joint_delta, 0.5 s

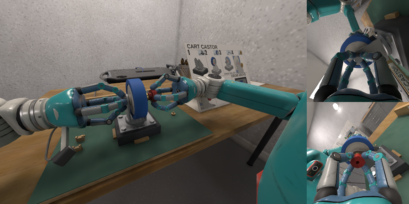R joints -11 46 1 120 -51 55 -72, 339 -235 121, 30 95 0, -14 4 -99, 30, tips 0 -21 123, 21 0 123, 0 22 122, -22 0 123. L joints 49 16 -56 84 -48 44 107, 364 -148 122, -30 -95 1, -19 5 -98, 16, tips 0 15 123, 14 0 123, 0 -14 123, -15 0 123. Torso joints 355. Base. Head -41 26. Camera 147 -61 226, 68 -60 -43, -66 -75 0

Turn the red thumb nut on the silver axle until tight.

R511631407498661408966485t500517492i476500487m500477488r524500487 L500500500500500499500485t501487493i486499493m506517491r516498492 B500500500
